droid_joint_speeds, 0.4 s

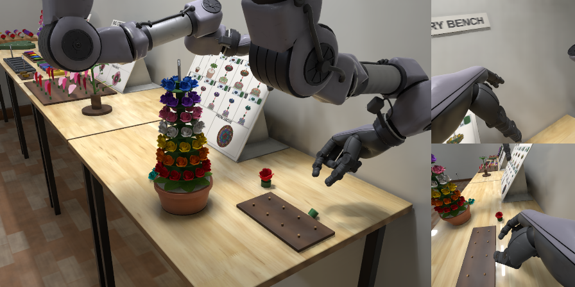R joints 17 -5 65 36 -99 -53, 369 -108 94, -61 10 -79, 33 93 -14, 15, tips 15 26 124, 22 67 125, 5 43 74, -11 40 66, -27 38 60. L joints -15 -7 117 43 -41 -30, 462 115 257, 45 -49 -75, -82 11 -56, 96, tips 15 12 123, 26 -105 124, 5 -106 125, -16 -106 122, -40 -102 103. Torso joints 587. Base. Camera -211 -575 468, 51 76 -39, 83 -56 0

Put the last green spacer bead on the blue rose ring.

[0.19, 0.02, -0.67, -0.01, 0.38, -0.29, 0.82, 0.000, 0.000, 0.000, 0.000, 0.000, 0.000, 0.000, 0.000, 0.000, 0.000, 0.000, 0.000, 0.000, 0.000, 0.000, 0.00, 0.00, 0.00, 0.00, 0.00, 0.00, 0.00, 0.000, 0.000, 0.000, 0.000, 0.000, 0.000, 0.000, 0.000, 0.000, 0.000, 0.000, 0.000, 0.000, 0.000, 0.000, 0.000, 0.000, 0.000, 0.000]
